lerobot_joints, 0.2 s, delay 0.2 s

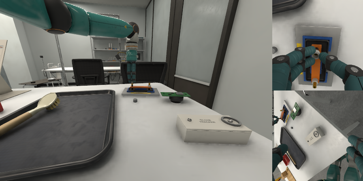R joints 155 116 -119 124 -53 59 -41, 436 -257 960, 23 60 -77, -27 -72 -64, 109, tips 0 -64 145, 12 63 146, -12 62 147. L joints 106 54 -64 58 -93 94 47, 656 254 823, -3 -2 -100, 94 33 -4, 6, tips 0 11 146, 12 -12 147, -12 -12 147. Torso joints 357. Base. Head 22 17. Camera 178 35 923, 88 36 -29, 38 -92 0
{"right_j1.pos": 155.1, "right_j2.pos": 116.1, "right_j3.pos": -118.9, "right_j4.pos": 123.7, "right_j5.pos": -52.9, "right_j6.pos": 58.5, "right_j7.pos": -40.5, "right_grip.pos": 87, "right_thumb_x.pos": 0.0, "right_thumb_y.pos": -64.1, "right_thumb_z.pos": 145.2, "right_index_x.pos": 11.5, "right_index_y.pos": 62.7, "right_index_z.pos": 146.4, "right_middle_x.pos": -11.5, "right_middle_y.pos": 62.3, "right_middle_z.pos": 146.9, "left_j1.pos": 105.7, "left_j2.pos": 53.5, "left_j3.pos": -64.5, "left_j4.pos": 58.2, "left_j5.pos": -92.8, "left_j6.pos": 94.1, "left_j7.pos": 47.1, "left_grip.pos": 4, "left_thumb_x.pos": 0.0, "left_thumb_y.pos": 11.1, "left_thumb_z.pos": 145.5, "left_index_x.pos": 11.5, "left_index_y.pos": -11.6, "left_index_z.pos": 146.6, "left_middle_x.pos": -11.5, "left_middle_y.pos": -11.7, "left_middle_z.pos": 146.6, "t1.pos": 356.8, "forward.pos": 0.0, "left.pos": 0.0, "turn_left.pos": 0.0, "pan.pos": 22.4, "tilt.pos": 17.1}

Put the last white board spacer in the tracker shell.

{"right_j1.pos": 155.1, "right_j2.pos": 116.1, "right_j3.pos": -118.9, "right_j4.pos": 123.7, "right_j5.pos": -52.9, "right_j6.pos": 58.5, "right_j7.pos": -40.5, "right_grip.pos": 87, "right_thumb_x.pos": 0.0, "right_thumb_y.pos": -63.8, "right_thumb_z.pos": 145.3, "right_index_x.pos": 11.5, "right_index_y.pos": 62.6, "right_index_z.pos": 146.8, "right_middle_x.pos": -11.5, "right_middle_y.pos": 61.7, "right_middle_z.pos": 146.8, "left_j1.pos": 105.4, "left_j2.pos": 53.5, "left_j3.pos": -64.6, "left_j4.pos": 58.2, "left_j5.pos": -92.8, "left_j6.pos": 93.8, "left_j7.pos": 47.1, "left_grip.pos": 0, "left_thumb_x.pos": 0.0, "left_thumb_y.pos": 8.4, "left_thumb_z.pos": 144.2, "left_index_x.pos": 11.5, "left_index_y.pos": -9.2, "left_index_z.pos": 146.2, "left_middle_x.pos": -11.5, "left_middle_y.pos": -9.2, "left_middle_z.pos": 146.2, "t1.pos": 356.8, "forward.pos": 0.0, "left.pos": 0.0, "turn_left.pos": 0.0, "pan.pos": 22.5, "tilt.pos": 17.0}
